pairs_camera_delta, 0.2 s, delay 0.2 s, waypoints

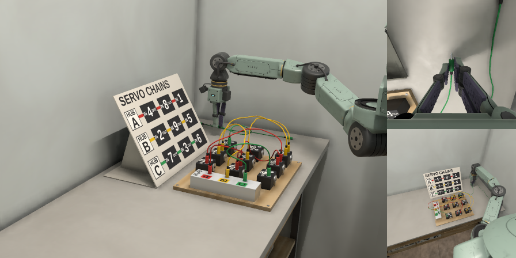R 94 -25 1894, -4 95 31, 55 -24 80, 10. Base. Camera 604, 3 -95 -30

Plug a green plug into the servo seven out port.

position x=+9 y=-3 z=-18 rotation rx=+0.6 ry=-13.0 rz=-4.1 grip=-2 | base forward=+0 left=+0 turn_left=+0.0
